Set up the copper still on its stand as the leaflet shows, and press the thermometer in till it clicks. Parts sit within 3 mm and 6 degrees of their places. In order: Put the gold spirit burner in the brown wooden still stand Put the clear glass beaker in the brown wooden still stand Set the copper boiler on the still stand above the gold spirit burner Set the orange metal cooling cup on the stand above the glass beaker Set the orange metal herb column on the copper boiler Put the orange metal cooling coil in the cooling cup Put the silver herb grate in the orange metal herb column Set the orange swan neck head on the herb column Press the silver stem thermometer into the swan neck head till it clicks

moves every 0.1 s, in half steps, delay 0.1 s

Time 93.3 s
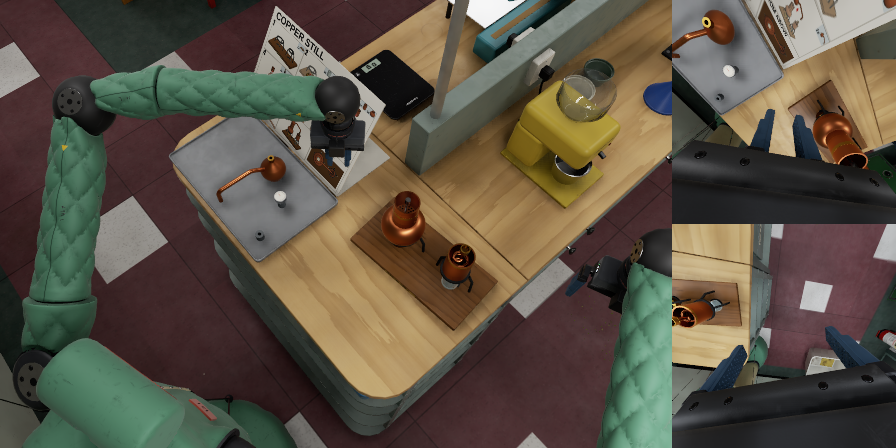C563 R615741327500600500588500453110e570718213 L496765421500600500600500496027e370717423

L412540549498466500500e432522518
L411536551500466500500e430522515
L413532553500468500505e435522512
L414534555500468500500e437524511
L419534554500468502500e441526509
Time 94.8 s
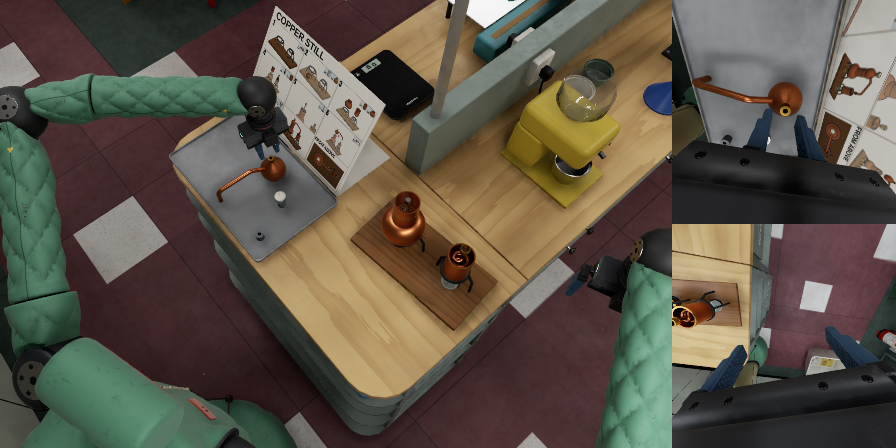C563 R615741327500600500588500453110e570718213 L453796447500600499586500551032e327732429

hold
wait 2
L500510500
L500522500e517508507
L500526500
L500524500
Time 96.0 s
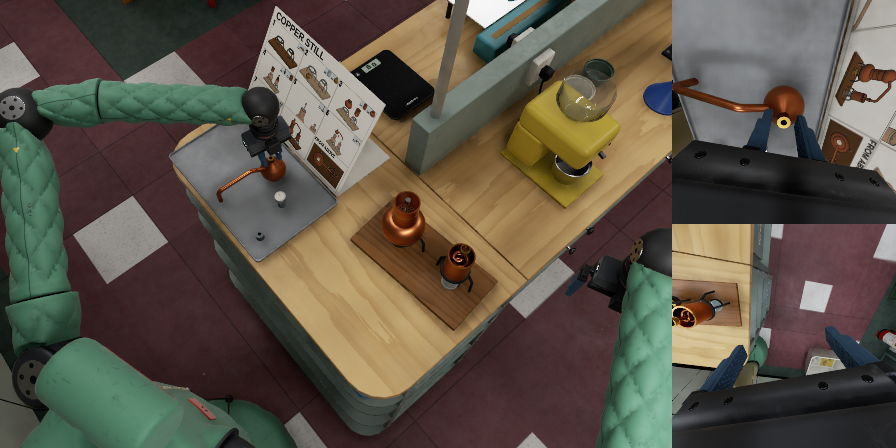C563 R615741327500600500588500453110e570718213 L454805448500600499586500551032e328735431

hold
hold
L496498499500500500476
hold
L498498500
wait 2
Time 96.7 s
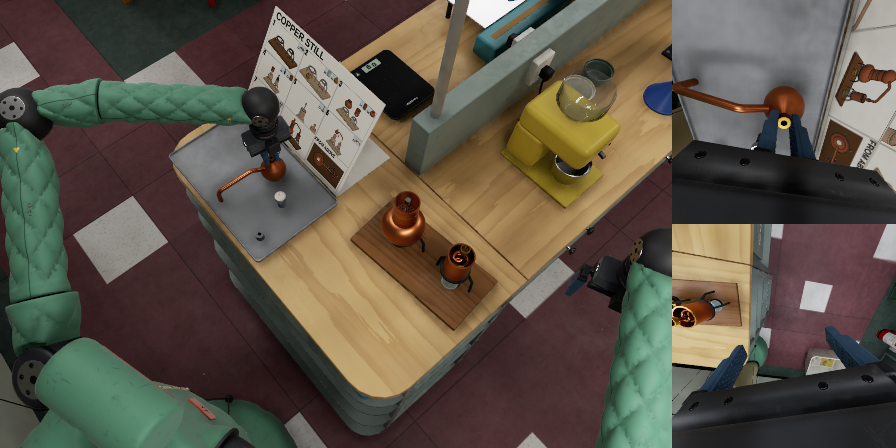C563 R615741327500600500588500453110e570718213 L454804448500600499586500551017e328735431

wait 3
L498480500
L498462500
L496456497e511486496
L495460495e511486496
L496472497e513492498
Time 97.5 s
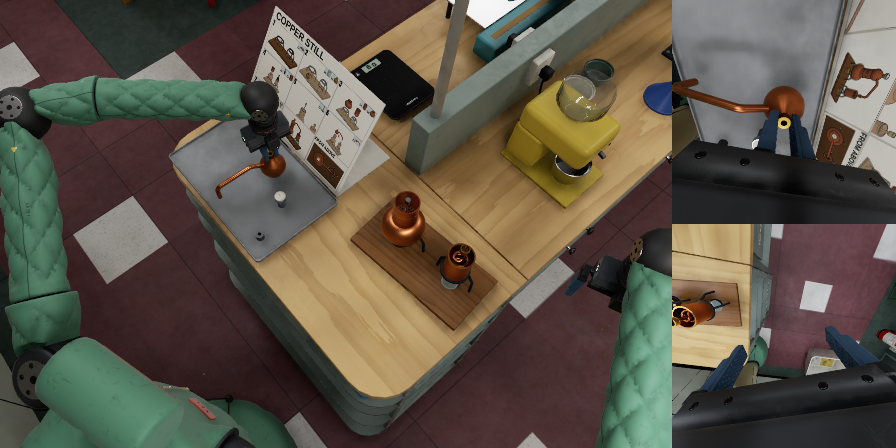C563 R615741327500600500588500453110e570718213 L454799448500600500586500551017e328733430

hold
hold
hold
L498478498500498500500
L501456494500496500500
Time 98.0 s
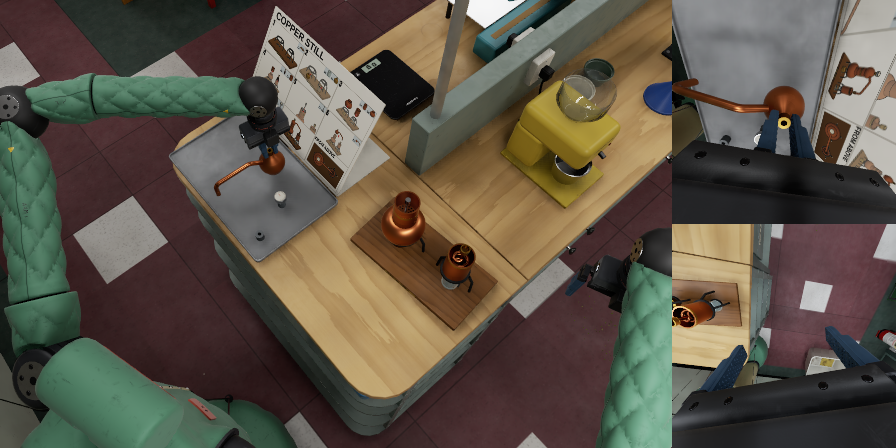C563 R615741327500600500588500453110e570718213 L454796448500600499586500551017e328731429

L515436486500490500500
L529426477500480500500e543462490
L541432467502472502500e555456488
L550444462500466500500e561460487
L554452463500464500500
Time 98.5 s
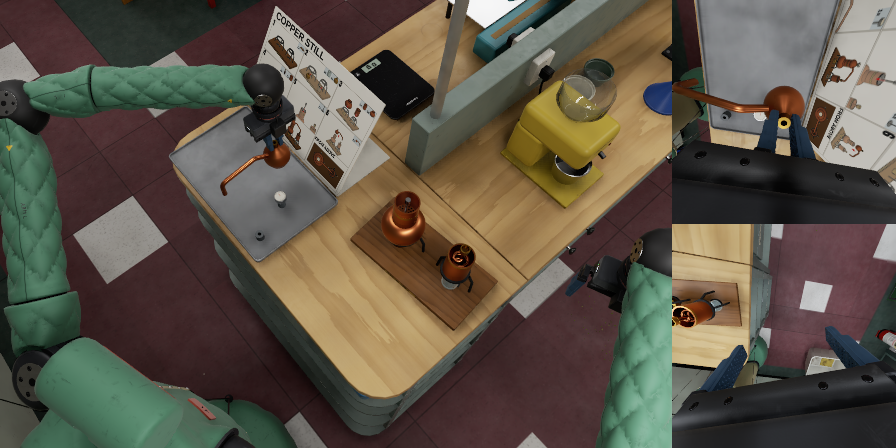C563 R615741327500600500588500453110e570718213 L460781443500600500577500563017e334723426

L553454467500464500500
L553454465500464500500
L554454463500464500500e570466483
L554452463500464500500e569462478
L552454463500464500500e566466476
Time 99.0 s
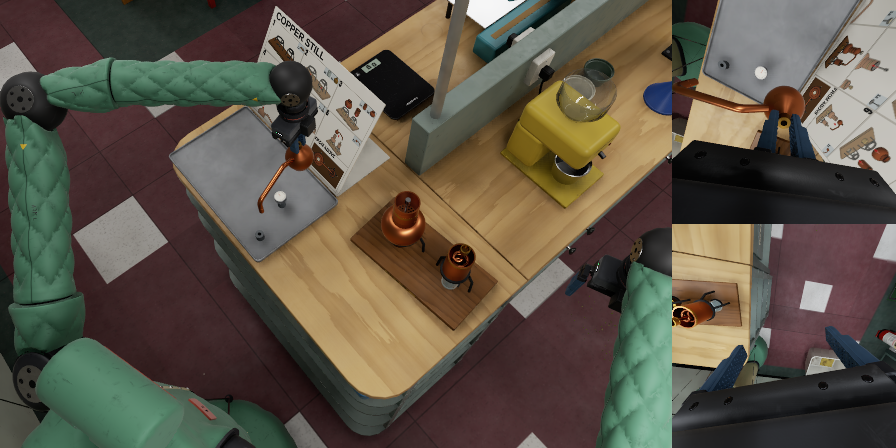C563 R615741327500600500588500453110e570718213 L476769434499600500551501586017e349712421

L552454463500464500500e566470476
L554452463500464498500e568470474
L551452465500464498500e568472472
L551452467500464500500e569474470
L553452465500464500500e573476467
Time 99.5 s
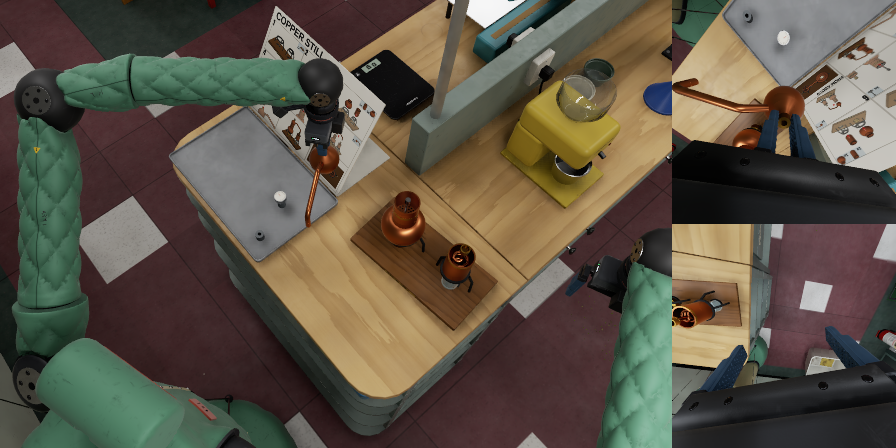C563 R615741327500600500588500453110e570718213 L491757424500600500518500598017e363701412

L554452463500464500500e574476465
L556454462500464500500e576478461
L556454462500464500500
L554454461500464500500
L551454465500464498500
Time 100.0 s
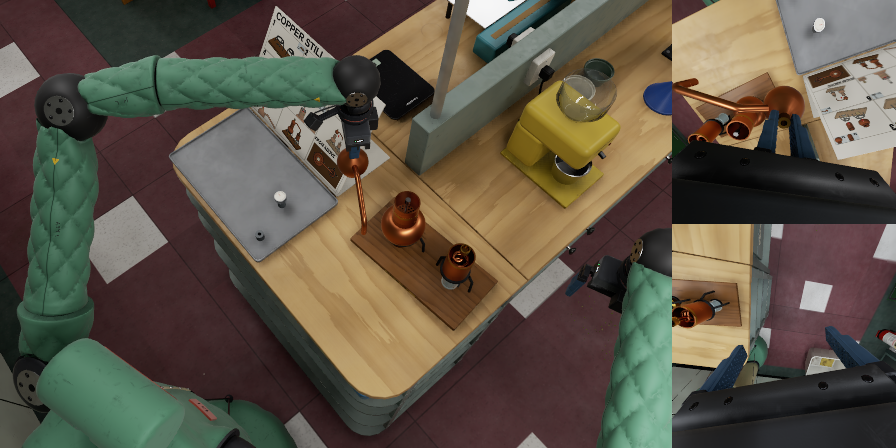C563 R615741327500600500588500453110e570718213 L507744414500600500483500599017e380692401

L550456462500464498500
L550454461500464500500
L550454461500466500500e578492452
L554454461500466500500e579494448
L554456463500464498500e581500450
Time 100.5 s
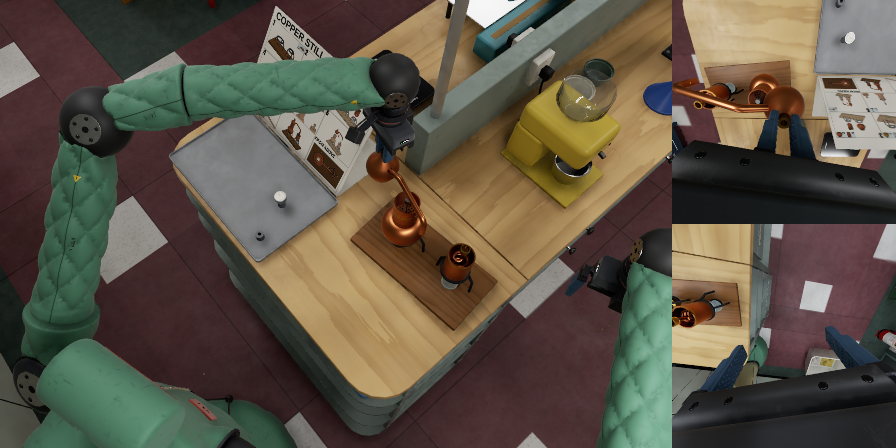C563 R615741327500600500588500453110e570718213 L522733404500600500450500587017e395687389

L549470466500466498500e575508459
L533500476500476500500e557514476
L519530485500484500500e542518494
L507552493e527524509
L500556498e521526516
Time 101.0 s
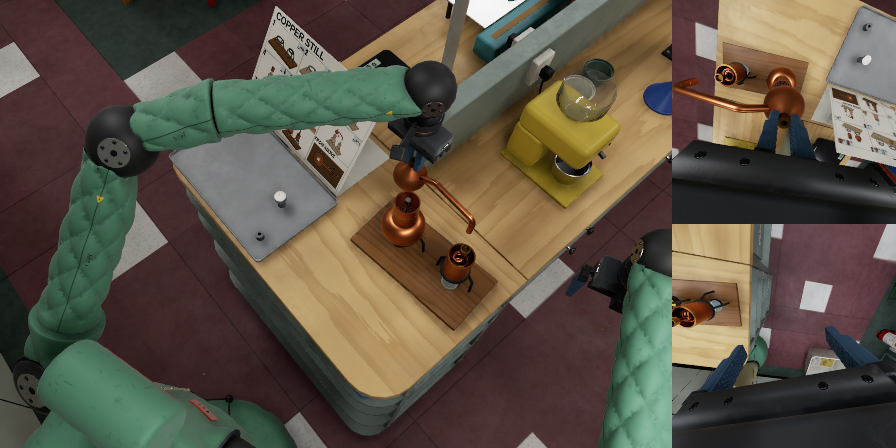C563 R615741327500600500588500453110e570718213 L534731396500600500429500571017e407685380

L498546500e520522514
L496528499
L496512497
L496502497
hold
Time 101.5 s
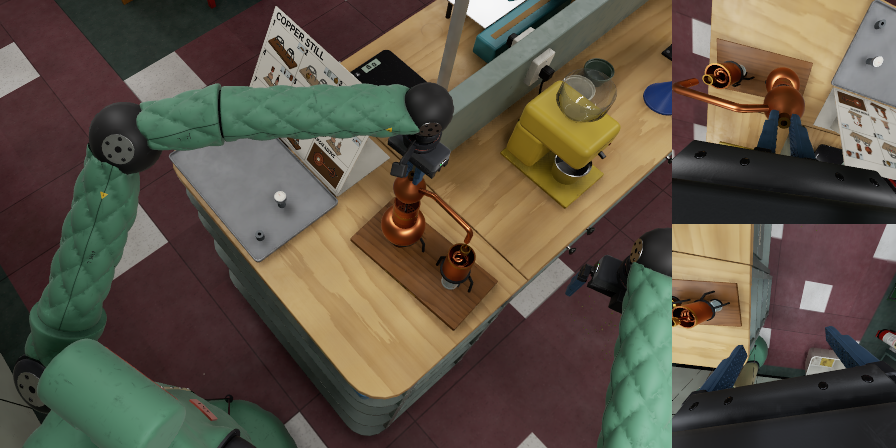C563 R615741327500600500588500453110e570718213 L535742396500600500429500570017e407687382

hold
L502506500497496504500
L508516499494492509500
L512526500492494513500
L510532500494498513500
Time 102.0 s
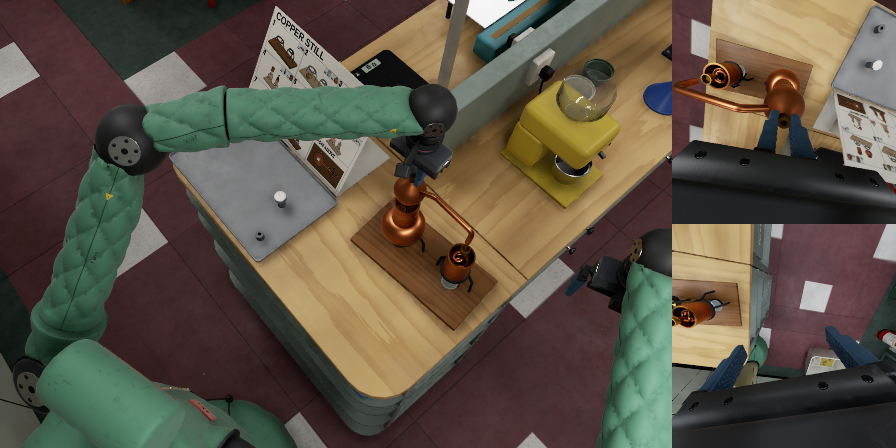C563 R615741327500600500588500453110e570718213 L536744396496600498427498568017e411689382

L504528501494500509500
L498518500
L493510503498502500500
L493504505
L495504503502502498500
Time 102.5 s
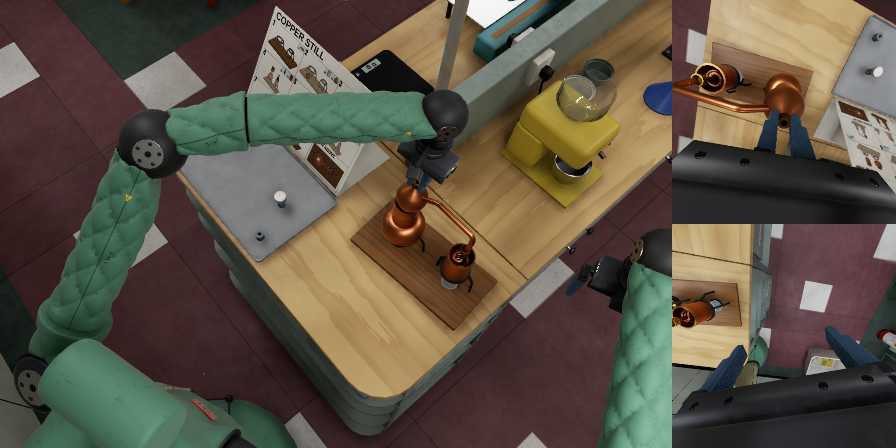C563 R615741327500600500588500453110e570718213 L538751397490599493427497568017e416695384

L494506499503504494500
L489510496508502489500
L485516495513500484500
L488518498508500487500
L495518503503500496500
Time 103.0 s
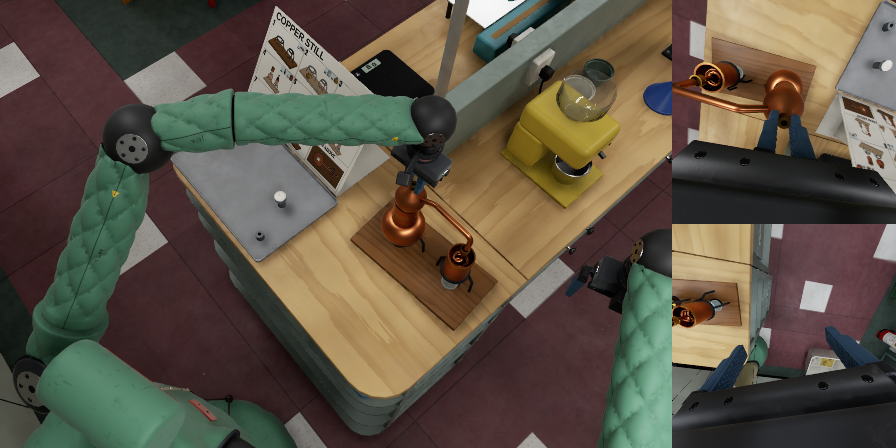C563 R615741327500600500588500453110e570718213 L536752396499600499428500569017e409691385

hold
hold
L498518500
hold
L498516502
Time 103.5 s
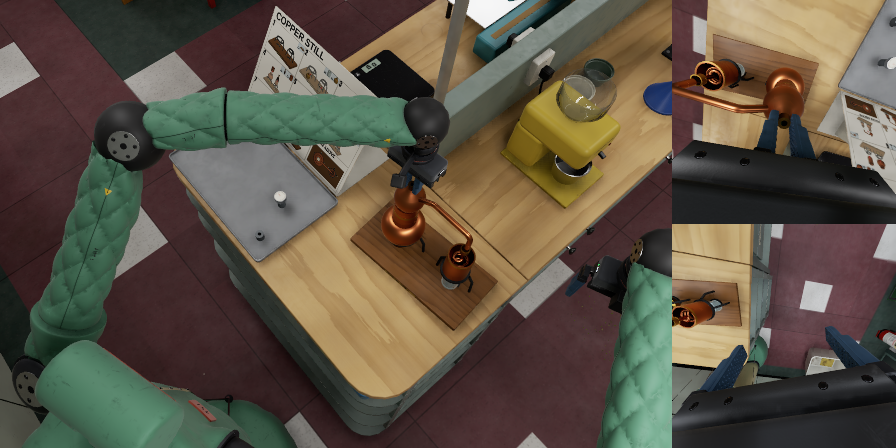C563 R615741327500600500588500453110e570718214 L536752397501600499428501569017e408691386

L496502501e520506492
L496484499
L496464499
L494448497
L491448494
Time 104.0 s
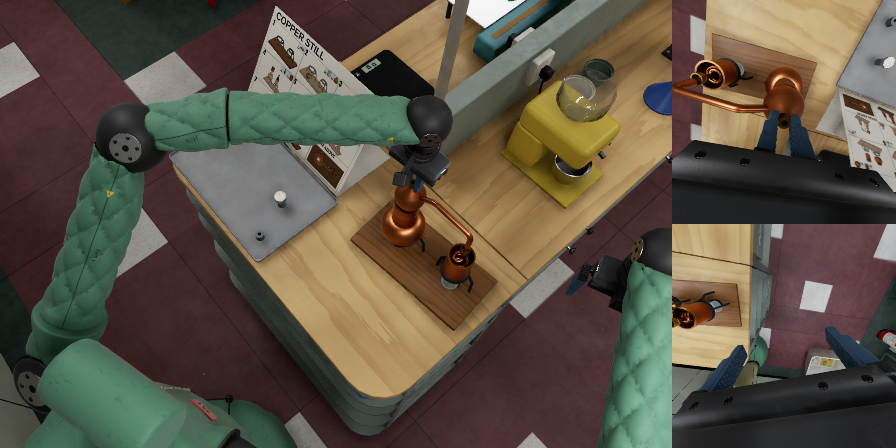C563 R616741327500600500588500453110e570718214 L536750397500600500428500569017e409690384

L489458492
L493476497
hold
L500500500
hold
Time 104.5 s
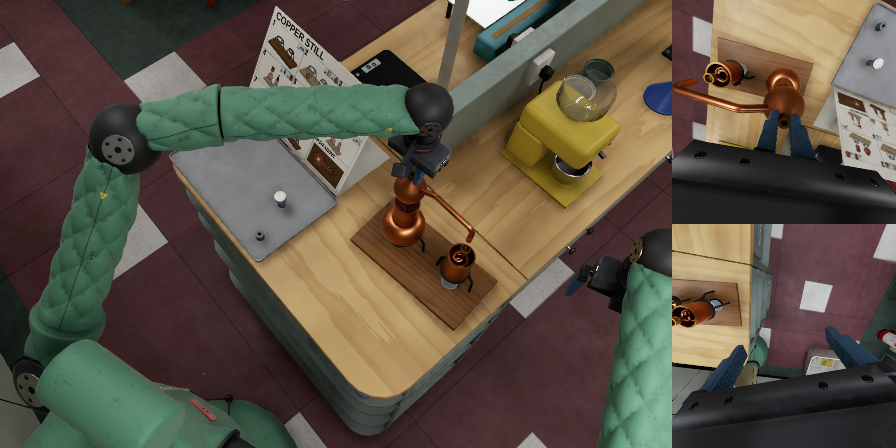C563 R615741327500600500588500453110e570718213 L535742396500600500428500569017e408688382

hold
hold
hold
L498506500497498504500
L502520502494498509500
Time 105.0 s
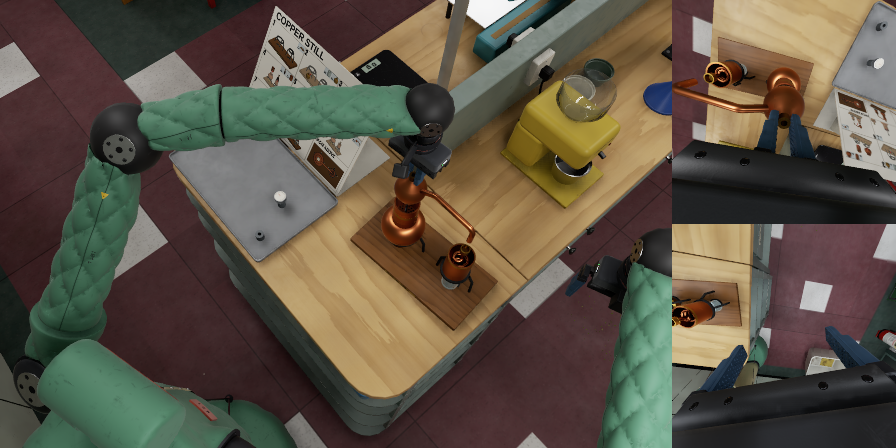C563 R615741327500600500588500453110e570718213 L535742396500600500428500569017e408688382

L504530503492498513500
L505534505492500513500
L501528504494500509500
L498520502e533524500
L496508501500502500500
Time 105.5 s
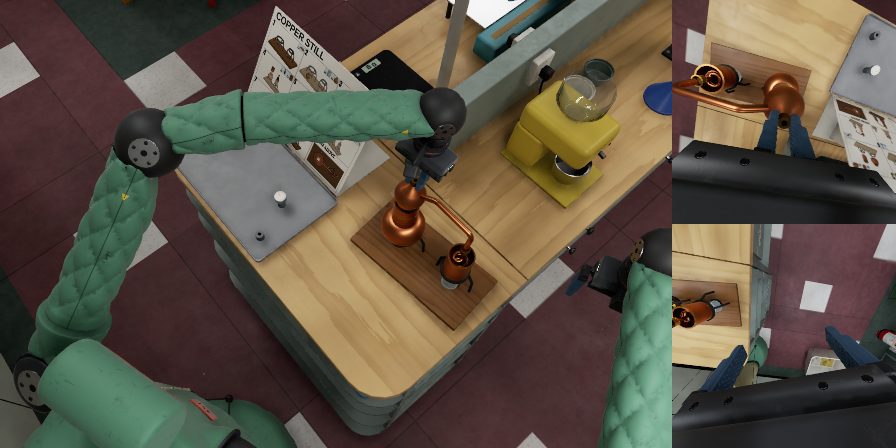C563 R616741327500600500588500453110e570718213 L537750397489599494427496568017e415694384

L496502499
L496502501499502496500
L496506501501502494500
L489508496506502487500
L486508489512500482500
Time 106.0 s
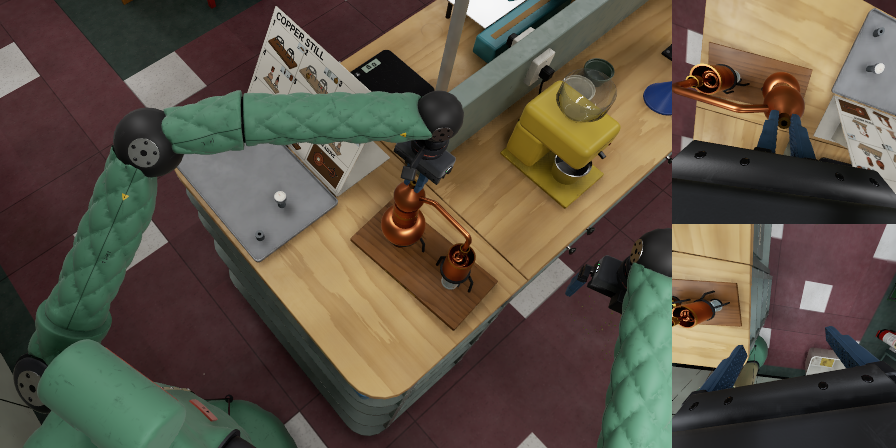C563 R615741327500600500588500453110e570718213 L537753398491599494428498569017e414694385

L485502491509500485500
L493500497
hold
hold
L498500500
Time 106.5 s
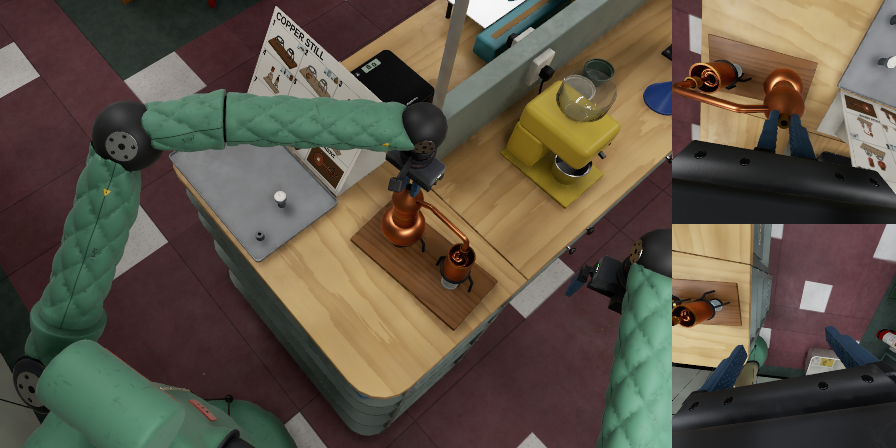C563 R615741327500600500588500453110e570718213 L535754397500600500428500570017e408690385

hold
L496500497500498500514
L496500497500498500512
hold
hold
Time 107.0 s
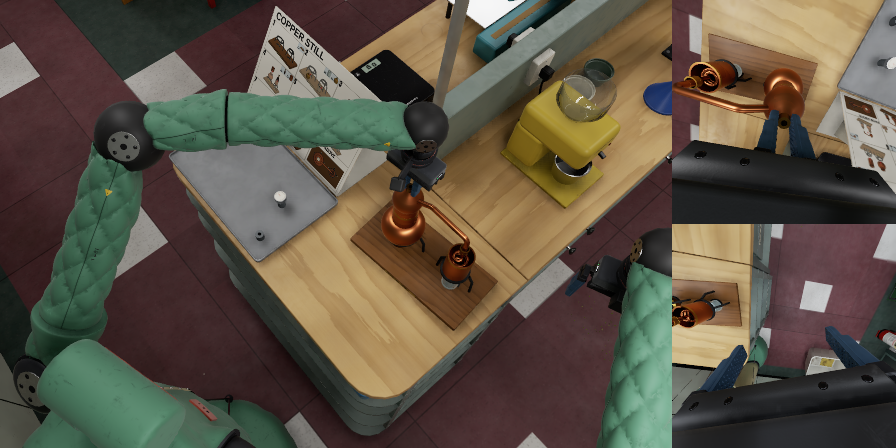C563 R615741327500600500588500453110e570718213 L535755397500600500428500569018e408690385

hold
hold
hold
hold
L498478502
L498456502500502500500
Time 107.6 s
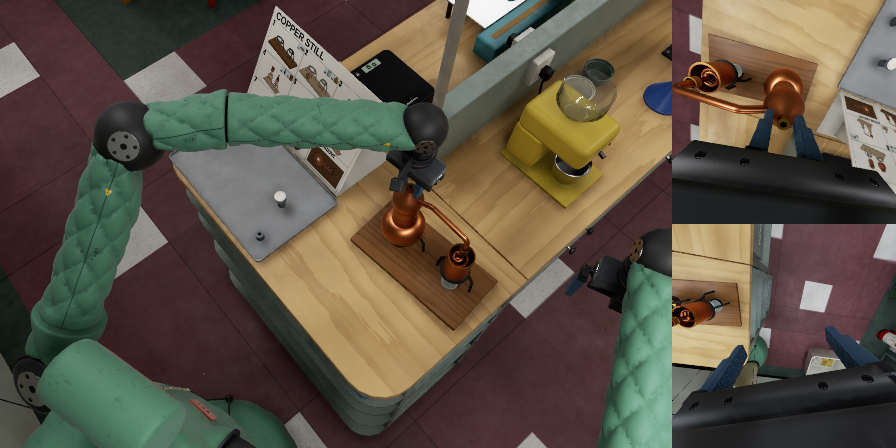C563 R615741327500600500588500453110e570718213 L535755397500600500428500569029e408690385

L491436502500508500500
L482430507500516500500
L465448514500532498500e490504512
L450476517500550498500e474510530
L441508520500560500500e465520548
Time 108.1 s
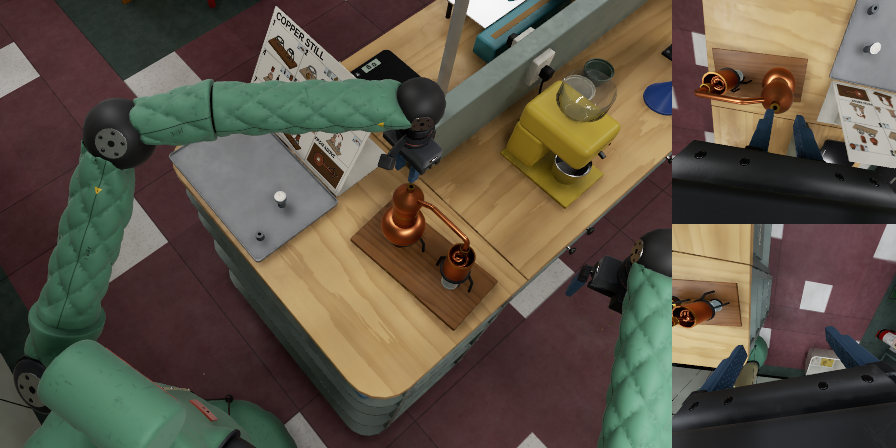C563 R615741327500600500588500453110e570718213 L530740399501600500442500582029e404688385

L439530521500562500505e465530557
L439542519500564500500e461536558
L440542515500562500500e461538556
L441542513500562502500e463540554
L441542513500562502500e463544554
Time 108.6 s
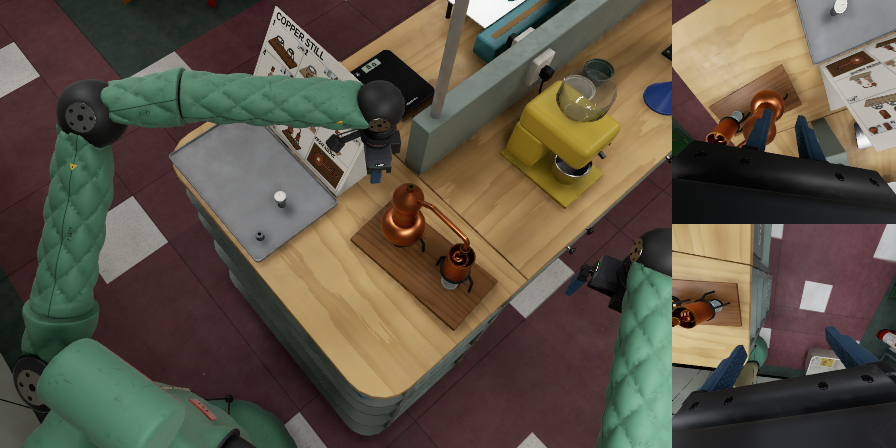C563 R615741327500600500588500453110e570718213 L515750404501600500498500600034e388693399

L440542515500564500500e461548554
L439538519500562500504e460548550
L439542523500562500500e460550550
L438544525500564500500e460554550
L439544523500562502500e461554546
